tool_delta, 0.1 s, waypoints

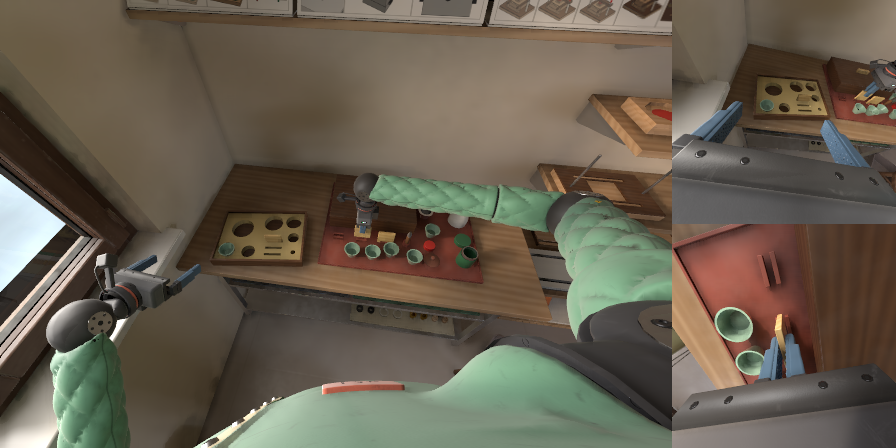R 98 786 585, 0 100 0, 14 0 99, 7. L -395 578 319, 19 50 84, 98 0 -22, 110. Base. Head -13 52. Camera 865, 0 79 61, 100 0 0

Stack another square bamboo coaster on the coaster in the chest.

R536490451499501500498 L500500500500500500500 B500500500 E501500
